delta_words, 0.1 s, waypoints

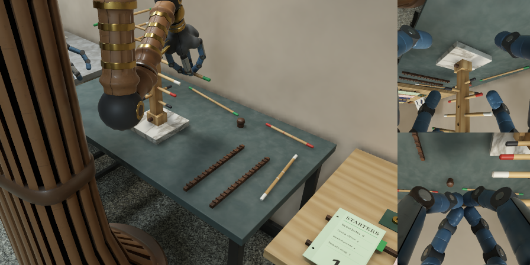R -28 558 1215, 22 94 26, -8 -25 96, 8, tips 0 -14 176, 14 -2 177, -2 14 177, -14 2 177. L -513 676 1396, 54 84 -6, -51 39 77, 120, tips 0 70 179, 70 0 179, 0 -70 179, -69 0 179. Camera 1657, 0 56 83, 100 -1 0

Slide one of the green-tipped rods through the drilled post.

R left 4 away 3 tipaway 0 close 8t500504498i490502494m502490495r510498494 L right 0 close 1i499500500m500500500r500500500
